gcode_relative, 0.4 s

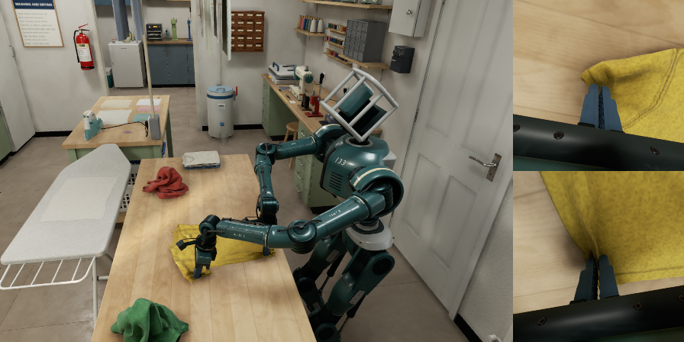R 400 115 894, 1 0 -100, 1 -100 0, 5. L 666 199 897, 27 0 -96, 1 -100 1, 3. Base. Camera 639 1155 1790, -16 -88 -46, -99 17 2

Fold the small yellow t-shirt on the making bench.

T1 G91 G1 X1.0 Y-0.8 Z2.1 A0.5 B0.4 C0.0 S6.2
T2 G91 G1 X-0.4 Y-2.2 Z4.8 A0.0 B0.0 C0.0 S6.0
